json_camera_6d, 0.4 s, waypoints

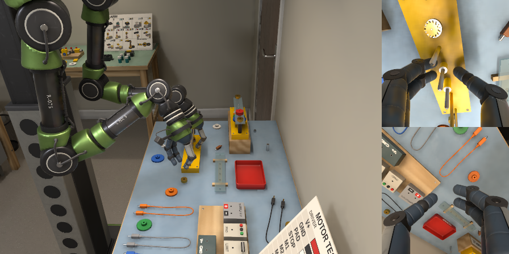R -30 111 1056, 6 86 51, -72 -32 62, 24, tips 0 -21 146, 12 20 146, -12 20 146. L 9 74 1440, 0 86 51, 93 19 -33, 24, tips 0 21 145, 12 -20 147, -12 -20 147. Base. Camera 851, -5 -86 -51
{"right": {"position": [-0.030, 0.111, 1.056], "rotation": [-0.695, 0.397, -0.599, -0.716, -0.319, 0.620], "gripper": 0.024, "thumb": [0.000, -0.021, 0.146], "index": [0.012, 0.020, 0.146], "middle": [-0.012, 0.020, 0.146]}, "left": {"position": [0.009, 0.074, 1.440], "rotation": [0.379, -0.471, 0.797, 0.925, 0.193, -0.326], "gripper": 0.024, "thumb": [0.000, 0.021, 0.145], "index": [0.012, -0.020, 0.147], "middle": [-0.012, -0.020, 0.147]}, "base": [0.000, 0.000, 0.000]}

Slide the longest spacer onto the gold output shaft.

{"right": {"position": [-0.030, 0.111, 1.056], "rotation": [-0.695, 0.397, -0.599, -0.716, -0.319, 0.621], "gripper": 0.024, "thumb": [0.000, -0.021, 0.145], "index": [0.012, 0.021, 0.146], "middle": [-0.012, 0.020, 0.146]}, "left": {"position": [0.014, 0.007, 1.398], "rotation": [0.388, -0.474, 0.791, 0.922, 0.193, -0.336], "gripper": 0.024, "thumb": [0.000, 0.021, 0.145], "index": [0.012, -0.020, 0.147], "middle": [-0.012, -0.020, 0.147]}, "base": [0.000, 0.000, 0.000]}
